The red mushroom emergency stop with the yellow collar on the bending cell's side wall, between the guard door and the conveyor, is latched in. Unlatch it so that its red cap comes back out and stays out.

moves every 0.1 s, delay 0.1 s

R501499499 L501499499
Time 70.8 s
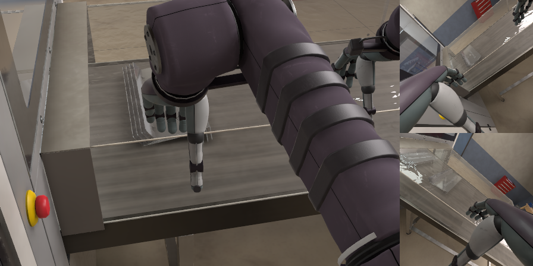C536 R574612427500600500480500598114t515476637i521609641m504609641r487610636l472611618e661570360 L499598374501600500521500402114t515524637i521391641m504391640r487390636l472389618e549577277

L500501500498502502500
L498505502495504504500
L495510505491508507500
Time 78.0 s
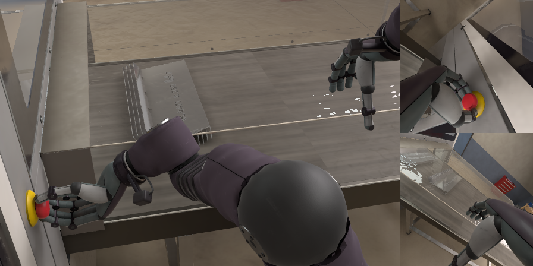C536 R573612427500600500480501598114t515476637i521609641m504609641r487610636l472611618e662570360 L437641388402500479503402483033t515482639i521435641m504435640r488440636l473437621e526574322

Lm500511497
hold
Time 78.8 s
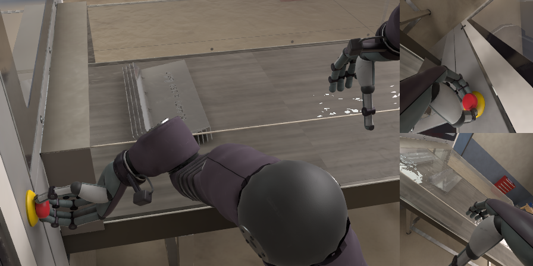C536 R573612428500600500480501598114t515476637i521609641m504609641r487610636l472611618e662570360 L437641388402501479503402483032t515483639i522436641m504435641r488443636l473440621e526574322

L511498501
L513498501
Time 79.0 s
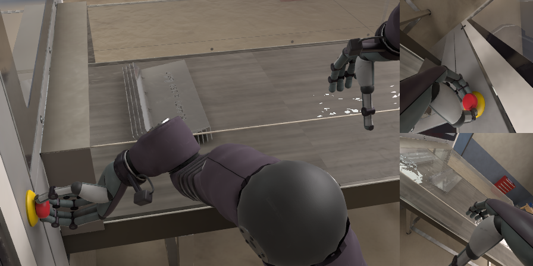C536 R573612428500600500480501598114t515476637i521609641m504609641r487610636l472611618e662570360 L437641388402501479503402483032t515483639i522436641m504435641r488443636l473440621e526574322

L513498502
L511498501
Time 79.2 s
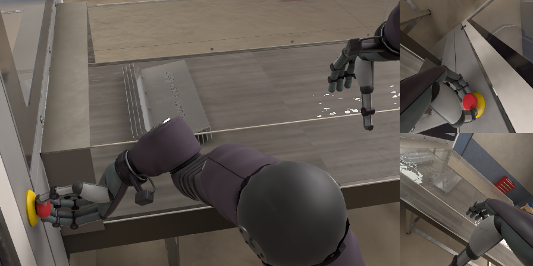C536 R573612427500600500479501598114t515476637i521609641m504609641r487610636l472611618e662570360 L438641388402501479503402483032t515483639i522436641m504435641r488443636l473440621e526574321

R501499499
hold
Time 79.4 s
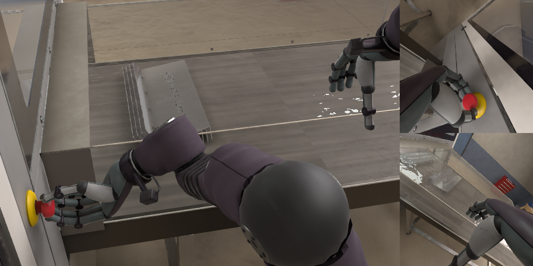C536 R574612428500600500480501598114t515476637i521609641m504609641r487610636l472611618e662570360 L439641389402501479503402483032t515482639i522435641m504435641r488443636l473440621e526574321

hold
hold
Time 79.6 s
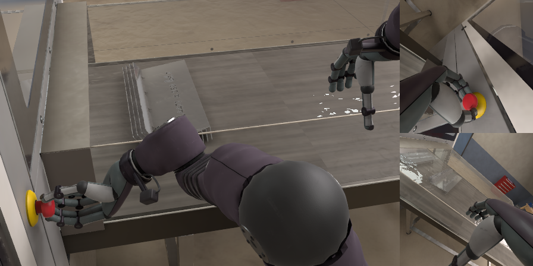C536 R573612428500600500480501598114t515476637i521609641m504609641r487610636l472611618e662570360 L439641389402501479503402483032t515482639i522435641m504435641r488443636l473440621e526574321

L506498500t501487498i499510497m500506498
L507498500t500501500i500501500m500501500
L508498500t500502500i500498500m500498500r500498500l500498500
L509498501t500504500i500496500m500496500r500495500l500495500
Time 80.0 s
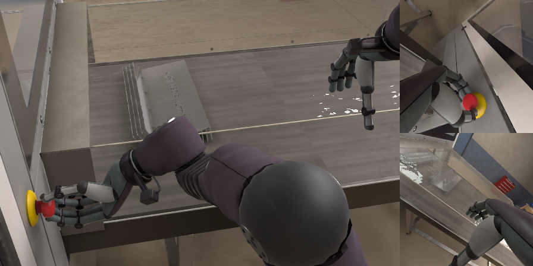C536 R573612428500600500480501598114t515476637i521609641m504609641r487610636l472611618e662570360 L439641389402501479503402483034t515483640i522434642m504434642r488443636l473440621e526574321

L514499502t500509500i500490499m500492499r501490500l500487500
L521499504t500519500i499479499m500484499r500477500l500477501
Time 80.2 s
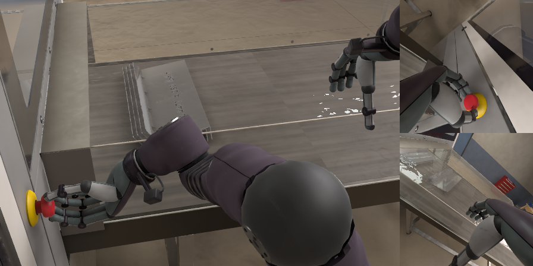C536 R574612427500600500480501598114t515476637i521609641m504609641r487610636l472611618e662570360 L441640389402500479503402483038t515485639i522432642m504432642r488441636l473438621e526574321

L535500506t500526500i499474499m500478499r500470501l500468501
R502499499 L547500508t501525499i499469499m500472500r500466501l499465497
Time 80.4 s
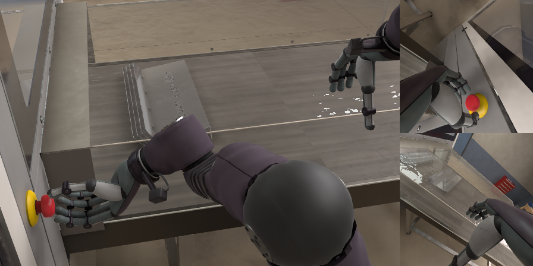C536 R574612428500600499480501598114t515476637i521609641m504609641r487610636l472611618e662570360 L443641390402500479503402483057t515495640i522421641m504423641r488429636l473425622e527574321

L554499509t500519498m500478500r500480500
R502499499 L554498510t500510498m500485499r500484498
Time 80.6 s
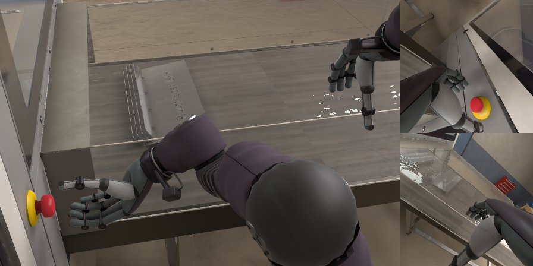C536 R573612427500600499480501598114t515476637i521609641m504609641r487610636l472611618e661570360 L448641391402501479503402483086t515509640i521406641m504411641r488412637l473406622e528573321

L546498508t500505498l500497499
L535499506t500502499l500499500
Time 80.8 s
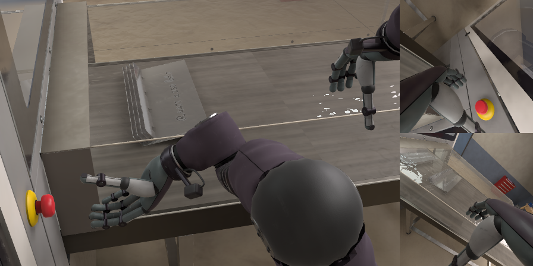C536 R574612427500600500480501598114t515476637i521609641m504609641r487610636l472611618e662570360 L458641393402500479503402483114t515523638i521391640m504393641r488395637l472390619e529573321

L521499503
hold
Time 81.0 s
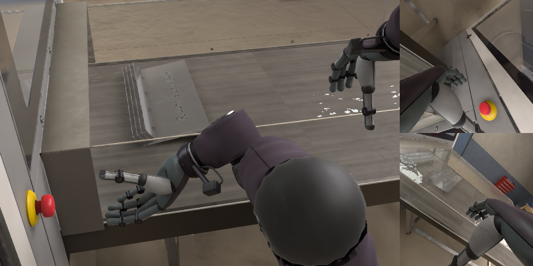C536 R574612428500600499480501598114t515476637i521609641m504609641r487610636l472611618e661570360 L465641394402500479503402483114t515524637i521391640m504391640r488390636l472389618e529573321

hold
hold
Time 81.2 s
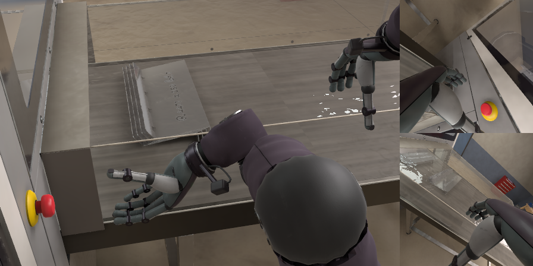C536 R574612428500600500480501598114t515476637i521609641m504609641r487610636l472611618e661570360 L467641394402500479503402483114t515525637i521391640m504391640r488390636l472390619e529573322

hold
Ll500498499
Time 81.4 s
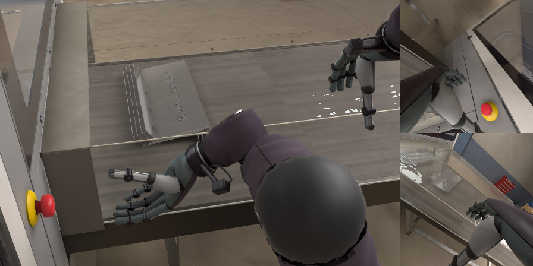C536 R574612428500600500480501598114t515476637i521609641m504609641r487610636l472611618e661570360 L467641394402500479503402483114t515525637i521391640m504391640r488390636l472390619e529573322

hold
hold
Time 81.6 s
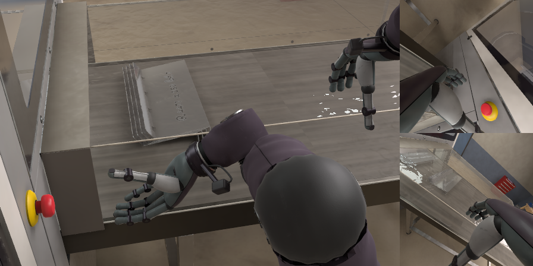C536 R574612428500600500480501598114t515476637i521609641m504609641r487610636l472611618e662570360 L467641395402500479503402483114t515525637i521391640m504391640r488390636l472390619e529573322

hold
hold
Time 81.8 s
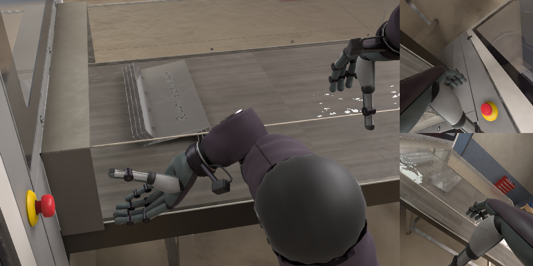C536 R574612428500600500480501598114t515476637i521609641m504609641r487610636l472611618e662570360 L467641395402500479503402483114t515525637i521391640m504391640r488390636l472389618e529573322

hold
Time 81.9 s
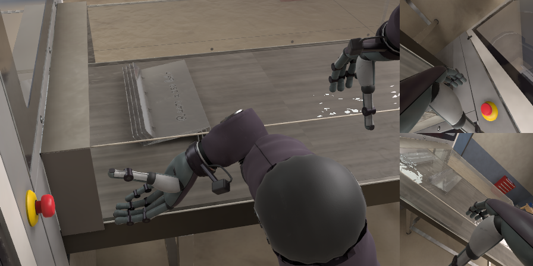C536 R574612428500600500480501598114t515476637i521609641m504609641r487610636l472611618e662570360 L467641395402500479503402483114t515524637i521391640m504391640r488390636l472389618e529573322

hold
hold
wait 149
done
